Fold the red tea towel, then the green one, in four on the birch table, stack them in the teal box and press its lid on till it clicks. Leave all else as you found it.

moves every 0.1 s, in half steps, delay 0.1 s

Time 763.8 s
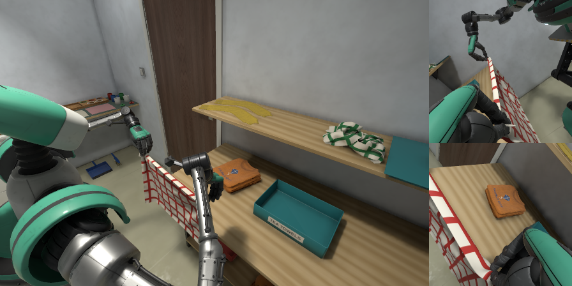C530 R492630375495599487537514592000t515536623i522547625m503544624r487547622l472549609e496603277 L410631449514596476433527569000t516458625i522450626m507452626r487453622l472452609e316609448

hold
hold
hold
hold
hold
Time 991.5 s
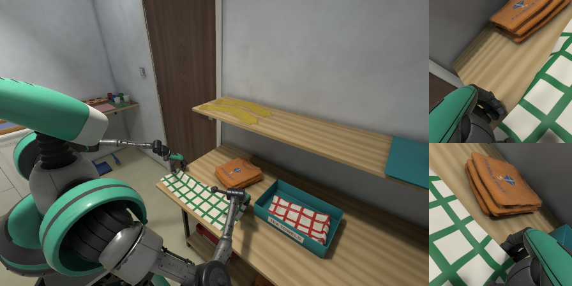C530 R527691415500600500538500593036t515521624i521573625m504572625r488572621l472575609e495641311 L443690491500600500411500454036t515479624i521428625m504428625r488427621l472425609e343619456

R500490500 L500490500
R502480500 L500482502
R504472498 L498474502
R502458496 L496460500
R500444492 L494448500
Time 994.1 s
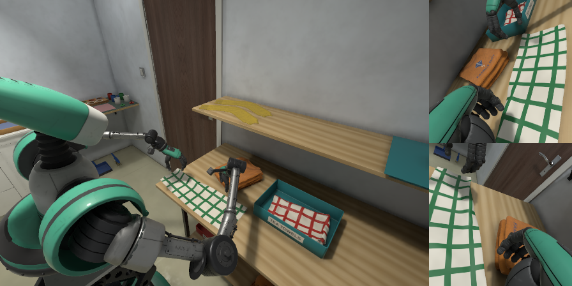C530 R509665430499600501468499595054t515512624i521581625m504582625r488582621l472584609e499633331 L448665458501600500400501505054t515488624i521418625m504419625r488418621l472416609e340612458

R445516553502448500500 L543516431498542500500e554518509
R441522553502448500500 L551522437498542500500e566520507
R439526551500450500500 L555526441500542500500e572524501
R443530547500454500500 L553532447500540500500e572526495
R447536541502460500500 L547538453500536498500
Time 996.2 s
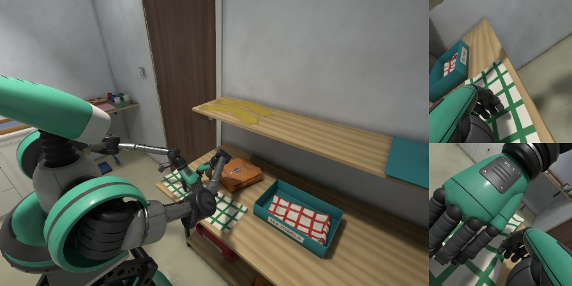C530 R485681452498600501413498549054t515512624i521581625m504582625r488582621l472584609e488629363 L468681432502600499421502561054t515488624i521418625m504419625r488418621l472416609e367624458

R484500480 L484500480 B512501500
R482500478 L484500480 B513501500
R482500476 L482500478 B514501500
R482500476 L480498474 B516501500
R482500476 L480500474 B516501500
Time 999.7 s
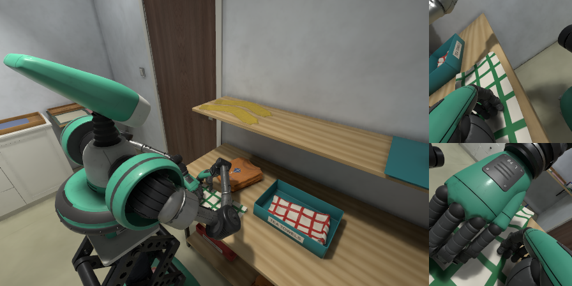C530 R485693452498600501413498549055t515512624i521581625m504582625r488582621l472584609e507645360 L468692432502600500420502561055t515489624i521418625m504419625r488418621l472416609e373628479

hold
R502514500 L498520502
Lt501498501m500499501
Li501499501
Rt500505500i500497500m500498500r500497500l500498500 Lt500496501i501503501m500502501r500503500l500503500
Rt500507500i500495500m500495500r500495500l500496500 L496518502t500494500i500505500m500505500r500505500l500505500
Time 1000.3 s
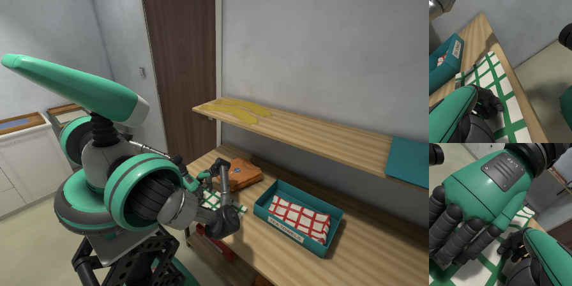C530 R485693452500600501413499549055t515511624i521581625m504582625r488582621l472584609e507645360 L469692431502600500420501560055t515489624i521419625m504419625r488418621l472416609e374629479

Rl500496500 L496516502l500505500
Rt500506500i500495500m500495500r500495500l500496500 Li500505500m500505500r500505500l500505500
R500514500t500501500i500495500m500496500r500495500l500496500 Lt501499500i500505500m500505500r500505500l500505500
Rm500496500r500495500l500496500 Li500505500m500505500r500505500l500505500
Ri500495500m500496500r500495500l500496500 Li500506500m500505500r500505500l500505500
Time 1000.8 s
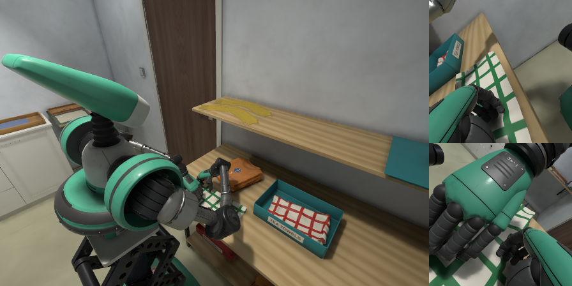C530 R485693452500600501413499549048t515512624i521575625m504575625r488574622l472578609e507645360 L469692431502600500420502561050t514489624i521424626m504425625r488426621l472424609e373629479

Ri500495500m500496500r500495500l500496500 Li500505500m500505500r500505500l500505500
Rm500496500r500495500l500496500 Li500505500m500505500r500504500l500505500
Ri500495500m500496500r500495500l500496500 Li500506500m500505500r500505500l500505500
Ri500495500m500496500r500495500l500495500 Li500506500m500506500r500504500l500505500
Ri500495500m500496500r500495500l500495500 Li500506500m500506500r500504500l500505500
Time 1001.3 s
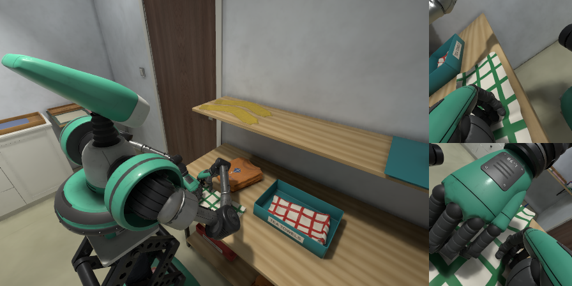C530 R485693452499600501413499549043t515511624i521570626m504569625r488566622l472571609e507645360 L469692431502600500420502561044t515490624i521430626m504431626r488433621l472432609e373629478

Ri501494500m500496501r500495500l500495500 Li500506500m500506500r500505500l500505500
Ri501494499m500496500r500495500l500494500 Li500506500m500506500l500505500
Ri500493499m500495500r500495500l500494500 Li500506499m500506499r500505500l500505500
Ri500494500m500495500r500495500l500494500 Li500507499m500506499r500505500l501505500
Rm500495500r500495500l500494500 Li500506500m500506500r500505500l501505500
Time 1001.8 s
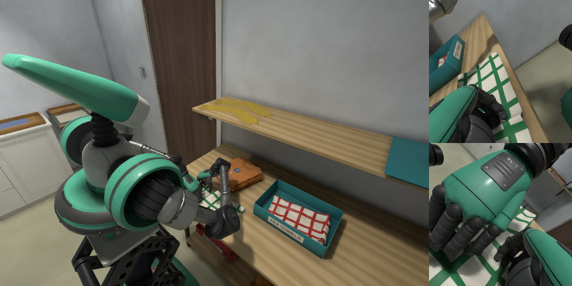C530 R484693452499600502413498549037t515511624i521564625m504562625r488558622l472562609e507645360 L469692431502600500420502561037t515490624i521438625m504438626r488440621l472440609e373629479

Ri500495500m500495500r500495500l500494500 Lm500505500r500505500l500505500
R504516498i500499500m500495500r500495500l500494500 Li500505500m500505500r500505500l500505500
Rm500494499r500495500l501494500 L496516502498500502500i501500500m500506500r500505500l500505500
Rm500494499r500495500l501494500 Lm500506500r500506500l500505500
Rm500494499r500495500l501495500 Li500498500m500506500r500506500l500504500
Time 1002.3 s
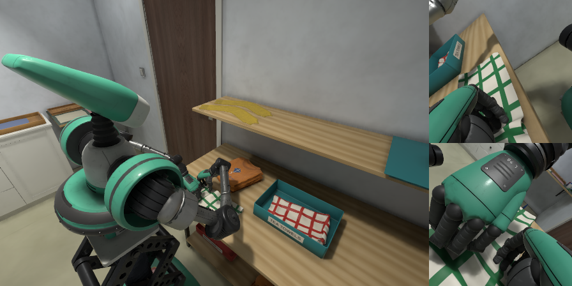C530 R484693452499600502413498549033t516511624i521561626m504557626r488551622l472553610e507645360 L469692431502600499420502561030t515490624i521443625m504446626r487446622l472448609e373629478

Rt499507500i500498499m500499499r500502500l500500499 Lt500486500i500504499m500502499r500504500l501500500
Rt500519498i500492497m500497498l500503499 Lt501473496i499511496m501504497l500499500
Rt501531495i499486496m500494497 Lt503462492i499517494m501507496r500502499l500499500
Rt502537490i499484494m501492496r500501500 Lt504464490i499516494m501509496r501505498l500502500
Rt502528491i499486495m501492497r500498500l500498501 Li499512496m500508497
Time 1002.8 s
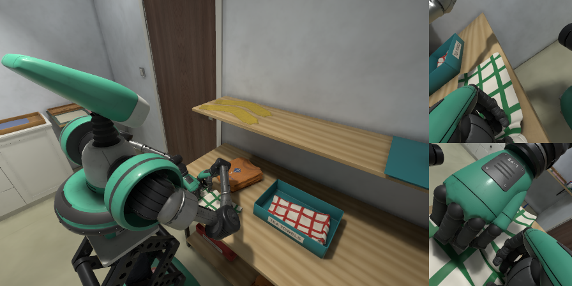C530 R485694452499600501413499549006t516530622i521553623m504551623r488552622l473553609e507645360 L469693432502600500421502561002t514469622i521453622m505451623r487452621l472449609e373629478

Rt502520493i499486495m501492498r500495500l500496500 Lt504476491i498513495m500510497
Rt502520493m500492498l500496500 Lt504475491
Rt502522492i499485495m500491497 Lt504473490i497514494r501502499
Rt502523491i499483494m500490497 Lt504471489i498514493
Rt502524491
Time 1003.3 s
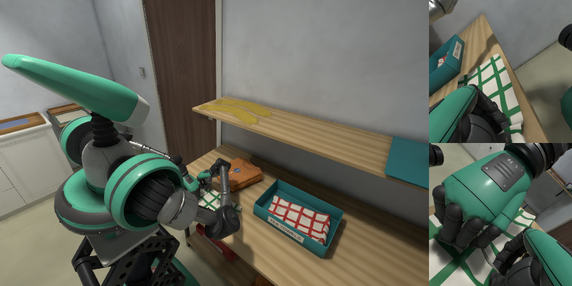C530 R484693452498600502413497549001t516533622i521551624m504548624r488547622l472549609e506645360 L469692431502600499421502561000t514470623i521456623m503454624r488454621l473451609e373629478

Rt502526490i498483493 Lt504469488
Rt502528490i497483493
Rt502528489
Rt502529488i498483492m501491495
Ri498482491
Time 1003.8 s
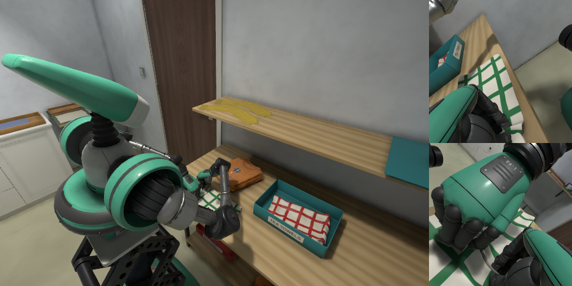C530 R484693452498600502413497549000t516532624i521548625m504547625r488547622l472549609e506645360 L469692431502600499421503561000t514470623i521456623m503454625r488454621l473451609e373629478

Rt503530488
hold
R506514498i498483492 L496510504t504470489i498513493
R504506498t502529488 L494502506t504471489
R502488500 L492486506
R500468504i498484492m500492495 L492466508t504472489i498514493
R494444508 L490446508
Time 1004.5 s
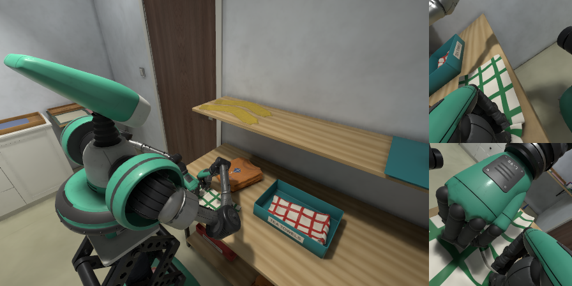C530 R484690453498600501413498549000t516533624i521548625m504547625r488547622l472549609e507645360 L468689433502600499420502561000t514469624i521454624m502454625r488454621l473451609e372627479

R488428510t502528489 L486432510
R482422514 L482424516
R476420524 L476424522
R466420532498500500500 L468422532
R457418539 L457420539
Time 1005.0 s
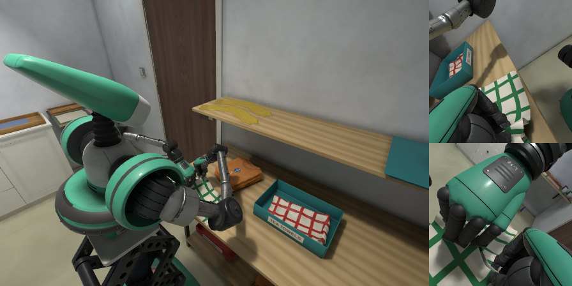C530 R478669458498600501413498549000t516534624i521549625m503546625r488547622l472549609e509640368 L462669438502600499420502561000t514469624i521455624m502454625r488454621l473451609e364617482

R451418545 L449420545e440440503
R447418547 L445418547
R445418547 L447418547
R447418547 L447418547
R449418545 L451420545
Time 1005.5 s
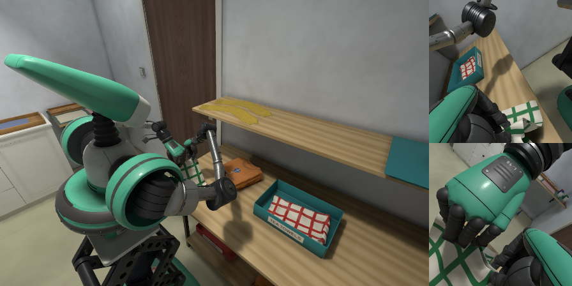C530 R464647471498600500413498549000t516534624i521549625m503546625r488547622l472549609e504630386 L448647450502600499420502561000t514469624i521455624m502454625r488454621l473451609e346602481

R453418541 L455420543
R460424535e483440548 L462426538
R468436530e498432534 L468434532
R478450522e504440524 L478450524
R486466514e502460514 L486466514
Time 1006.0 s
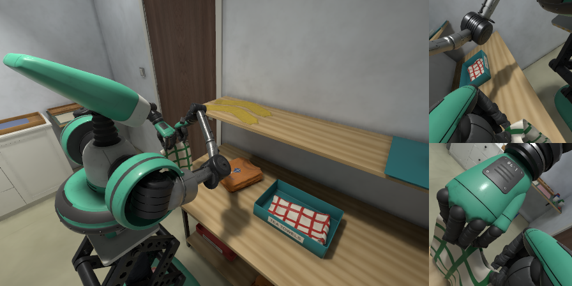C530 R454628480498600500413498549000t516534624i521549625m503547625r488547622l472549609e500614398 L438628460502600499421502561000t514469624i521455624m502454625r488454621l473451609e337594476

R492482508e502478508 L492482508
R498490504 L496492504
hold
hold
hold
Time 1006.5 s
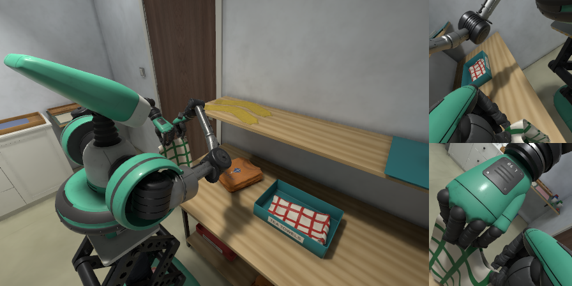C530 R453626481498600501413498549000t516534624i521549625m503547625r488547622l472549609e500611399 L437626461501600499421502561000t514469624i521455624m502454625r488454620l473451609e337594476

hold
hold
hold
hold
L500500498
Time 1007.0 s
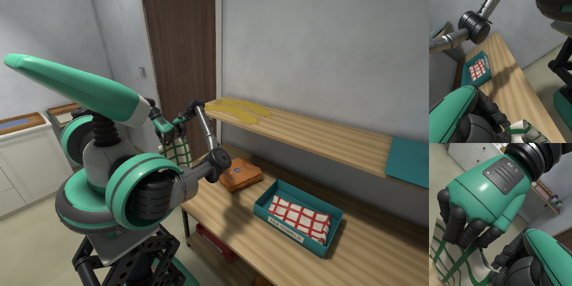C530 R453626481498600501413498549000t516534624i521549625m503547625r488547622l472549609e501611399 L437626461501600499421502561000t514469624i521455624m502454625r488454621l473451609e337594476

hold
hold
hold
hold
hold
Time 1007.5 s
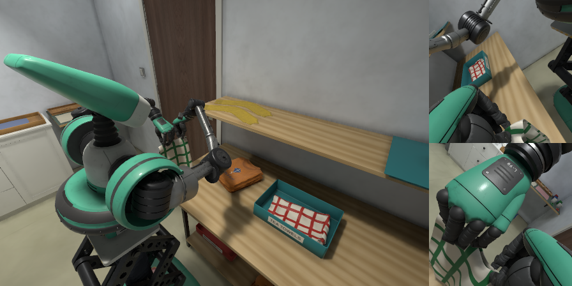C530 R453626481498600501413498549000t516534624i521549625m503547625r488547622l472549609e501611399 L437626461501600499421502561000t514469624i521455624m502454625r488454621l473451609e337594476

L500500500
hold
hold
hold
hold
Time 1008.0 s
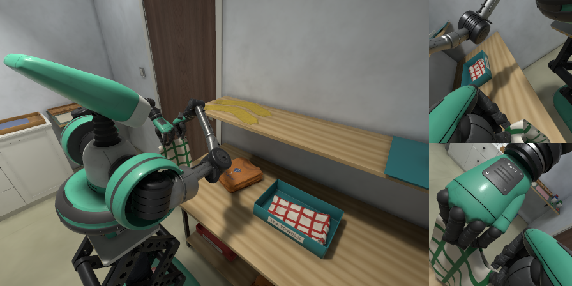C530 R453626481498600501413498549000t516534624i521549625m503547625r488547622l472549609e501611399 L437626461501600499421502561000t514469624i521455624m502454625r488454620l473451609e337594476

hold
hold
hold
hold
hold
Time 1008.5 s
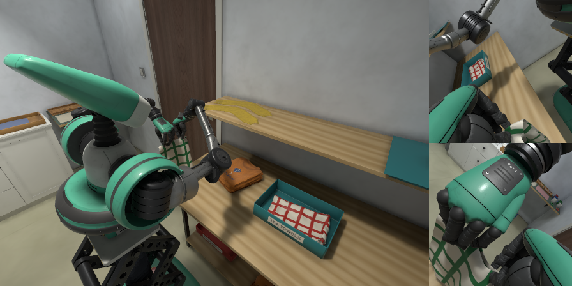C530 R453626481498600501413498549000t516534624i521549625m503547625r488547622l472549609e501611399 L437626461501600499421502561000t514469624i521455624m502454625r488454620l473451609e337594476

hold
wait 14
R502506498500498498500 L502506496500498500500
R506514494e510498492 L506512494
R508524490500496500500e518500486 L510522488500496500500
R512530488500492502500e516508484 L516532484500492500500
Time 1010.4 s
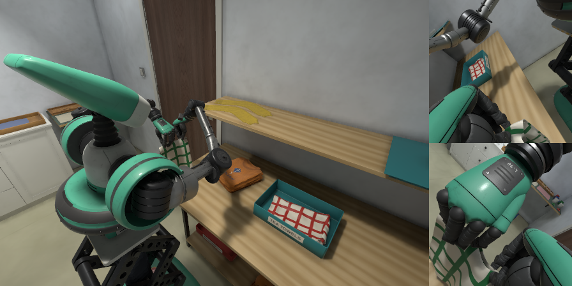C530 R454628480499600501412499548000t516534624i521549625m503547625r488547622l472549609e502611397 L438628460501600499420502560000t514469624i521455624m502454625r488454621l473451609e337594476

R518540484500492500500 L524540478500492500500
R524540478500492500500 L530540472500492500500
R534536470500494500500 L536536464500492500500
R542528463500494500500 L545528459
R551520455 L553520451
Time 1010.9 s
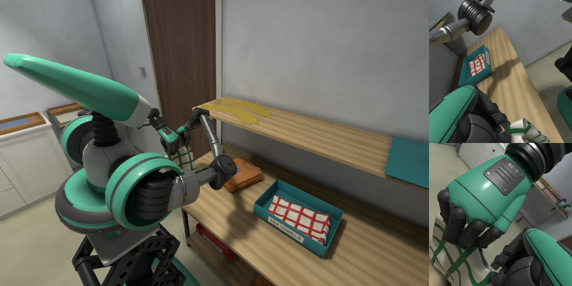C530 R461638474499600501409498542000t516534624i521549625m503547625r488547622l472549609e508617390 L445638453501600499416502554000t514469624i521455624m502454625r488454621l473451609e345600480

R557514447 L559514447
R561512445 L561512445502498498500e580524525
R563516445 L561514443e586522519
R563518445 L561518443e588524513
R563522445 L561522443e588526507
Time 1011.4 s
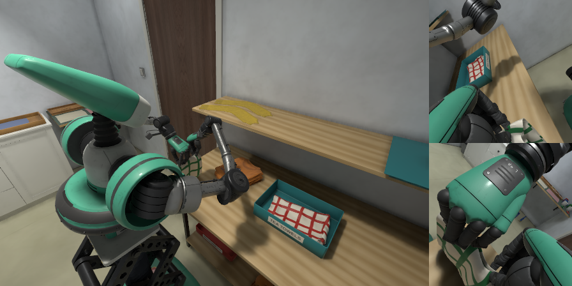C530 R476642460499600501409498541000t516534624i521549625m503547625r488547622l472549609e518622374 L461643439501600499415501553000t514469624i521455624m502454625r488454621l473451609e367607486

R561530445 L561528443e586528501
R559534447 L559534445e582528495
R557538449 L557538447
R555542451 L555544449
R555546453 L553548451
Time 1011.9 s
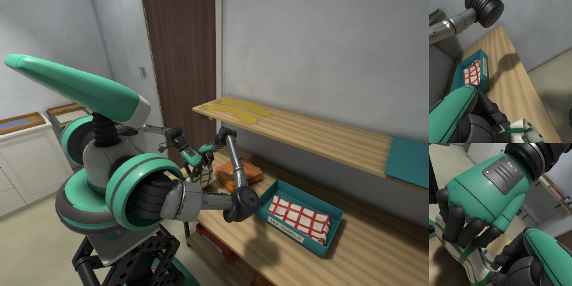C530 R492652446499600501409498541000t516534624i521549625m503546625r488547622l472549609e523626357 L477652424501600499415501553000t514469624i521455624m502454625r488454620l473451609e389615484

R553550455 L551552453500500500500
R551554455 L549552455
R547556457 L549554455
R545556459 L547558457
R545556461 L543558459
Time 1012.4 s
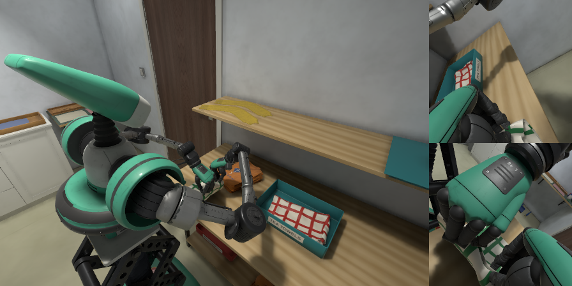C530 R505666433499600501409498541000t516534624i521549625m503546625r488547622l472549609e523629343 L491666412501600499416501554000t514469624i521455624m502454625r488454620l473451609e404624476

R542556463500500500500 L543556461
R540552465 L540554463
R540548465 L540548465e538518464
R538542464 L538544464e536514464
R538538464 L538538464
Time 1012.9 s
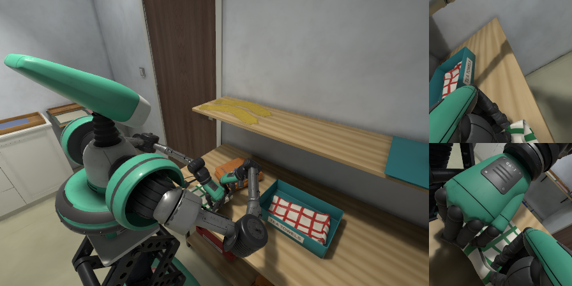C530 R516680423499600501409498541000t516534624i521549625m503546625r488547622l472549609e522630335 L502680402501600499416501554000t514469624i521455624m502454625r488454621l473451609e415629466

R536534466 L536536464
R534530470 L532530468
R528524476 L528526474
R520516482 L520518482
R512510488 L512512488
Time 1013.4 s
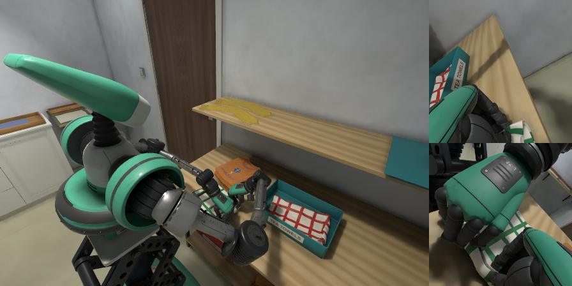C530 R525688415499600501409498541000t516534624i521549625m503546625r488547622l472549609e522630331 L511688394501600499416501554000t514469624i521455624m502454625r488454621l473451609e422633457

R506506494
hold
R500500500t502526489 L500500500
hold
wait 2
Rt502525490m502493496 Lt504473490i498513493r500501500
